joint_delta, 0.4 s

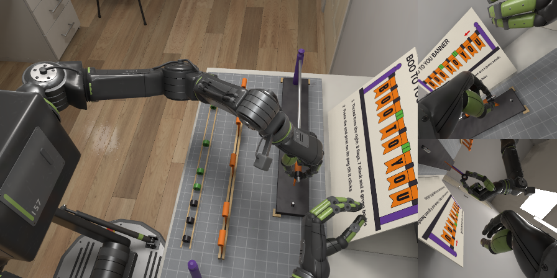R joints 71 9 -45 35 -31 54 5, 734 7 238, 83 55 12, -56 79 27, 6, tips 15 36 124, 21 58 125, 4 58 125, -13 58 122, -28 60 109. L joints 76 23 -55 76 44 -87 40, 647 142 136, 0 0 -100, -100 -1 0, 6, tips 15 -31 124, 16 -60 126, 7 -45 64, -10 -42 56, -22 -42 51. Torso joints 380. Base. Camera 561 -283 844, -16 57 -81, 98 17 -7

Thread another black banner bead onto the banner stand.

R500500500500500500500501i500499500m500500500r500500500l500500500 L496512505505505502492494t501489497i502511497m500500500r500500500l500500500
